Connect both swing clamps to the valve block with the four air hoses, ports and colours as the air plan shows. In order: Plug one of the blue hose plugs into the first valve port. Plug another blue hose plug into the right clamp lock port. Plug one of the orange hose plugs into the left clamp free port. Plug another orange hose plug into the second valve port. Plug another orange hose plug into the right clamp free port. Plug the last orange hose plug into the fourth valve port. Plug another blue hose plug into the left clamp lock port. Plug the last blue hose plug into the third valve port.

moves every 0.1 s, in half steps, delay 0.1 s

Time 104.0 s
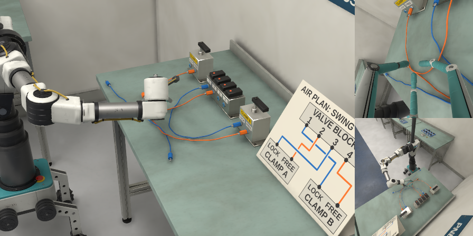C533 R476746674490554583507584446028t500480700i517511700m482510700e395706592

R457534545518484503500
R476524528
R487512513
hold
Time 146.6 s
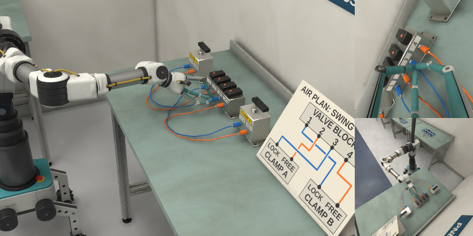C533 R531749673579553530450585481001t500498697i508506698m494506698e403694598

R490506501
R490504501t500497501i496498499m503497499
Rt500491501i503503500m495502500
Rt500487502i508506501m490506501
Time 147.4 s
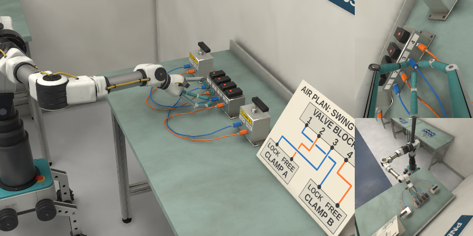C533 R530750673580552530451585481025t500482700i517510700m484509699e402696597

hold
Ri499499500
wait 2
R488476499500500502500t500498500i501501500m498501500
R478450495e483512483
R457420489496500508500e470518476
R441402482493500514500e468516476
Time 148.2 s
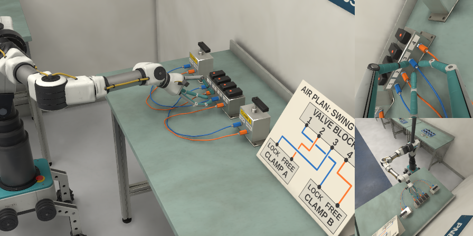C533 R528746672579553530451585481027t500480700i517510700m483510699e399697595

R424394477491500523500
R416396475490500527500
R414408473492500527500
R420422475491500523500
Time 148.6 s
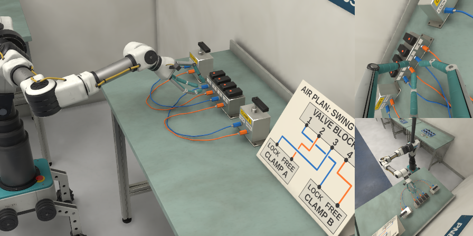C533 R516730667573563527441577477028t500480700i517510700m482510699e394698592

R433440480495500516500
R447456483
R465474490
R482486495498500502500
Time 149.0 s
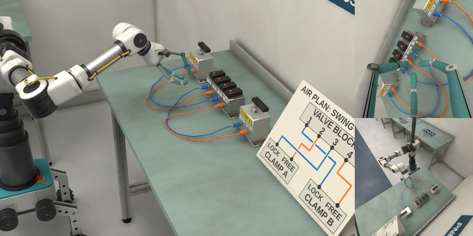C533 R505721663567570525435571475028t500480700i517510700m482510699e392698590

R492494500
hold
hold
hold
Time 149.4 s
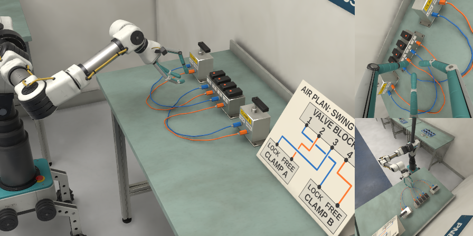C533 R504721663566571525434571475028t500480700i517510700m482510699e392698590

hold
hold
hold
hold
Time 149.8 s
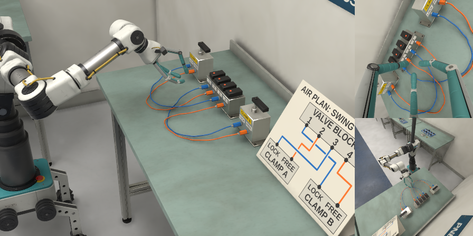C533 R504721663566571525434571475028t500480700i517510700m482510699e392698590

hold
hold
hold
hold
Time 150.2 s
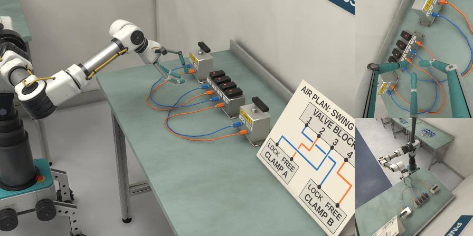C533 R504721663566571525434571475028t500480700i517510700m482510699e392698590

done
